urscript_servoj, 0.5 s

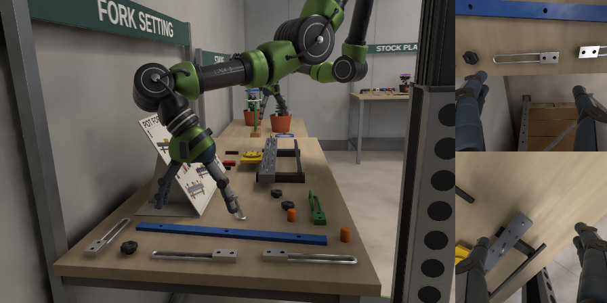R joints 33 3 100 35 -98 99, 440 -398 175, -4 -7 -100, -59 -80 8, 126, tips 0 -75 146, 12 74 147, -12 74 147. L joints 40 32 51 -27 -113 -44, 440 581 136, 0 0 -100, -100 0 0, 126, tips 0 75 145, 12 -74 147, -12 -74 147. Torso joints 836. Base. Camera 194 1169 396, 28 -93 -24, -96 -28 -4
servoj([0.5830, 0.0456, 1.7416, 0.6192, -1.7161, 1.7331]) # right
rq_move(0) # right
set_thumb([0.000, -0.075, 0.146]) # right
set_index([0.012, 0.074, 0.147]) # right
set_middle([-0.012, 0.074, 0.147]) # right
servoj([0.6940, 0.5533, 0.8893, -0.4629, -1.9748, -0.7613]) # left
rq_move(0) # left
set_thumb([0.000, 0.075, 0.145]) # left
set_index([0.012, -0.074, 0.147]) # left
set_middle([-0.012, -0.074, 0.147]) # left
set_torso([0.836])
set_base([0.000, 0.000, 0.0000])

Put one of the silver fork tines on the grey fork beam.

servoj([0.5852, 0.0402, 1.7510, 0.6194, -1.7203, 1.7332]) # right
servoj([0.6973, 0.5452, 0.9064, -0.4647, -1.9802, -0.7682]) # left
set_base([0.107, 0.002, 0.0779])
